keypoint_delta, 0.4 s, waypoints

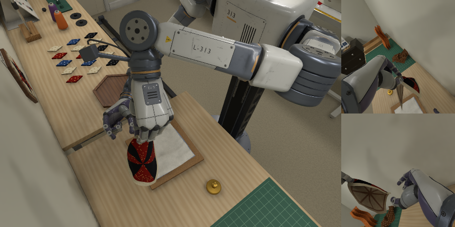R -146 595 356, 41 -4 -91, -90 -13 -41, 26, tips 15 19 124, 14 75 125, 7 44 75, -10 40 66, -21 39 59. L -69 445 256, -23 97 -9, -41 -1 91, 0, tips 15 -39 124, 16 -54 125, 6 -44 65, -10 -42 58, -22 -42 52. Base. Camera 859, 0 81 58, 100 0 0

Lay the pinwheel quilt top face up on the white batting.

R499501497502498501494497498t500500500i500500500m500500500r500500500l500500500 L500500500498500504502500496t500496499i501505498m500500500r500500500l501500499 B500500500
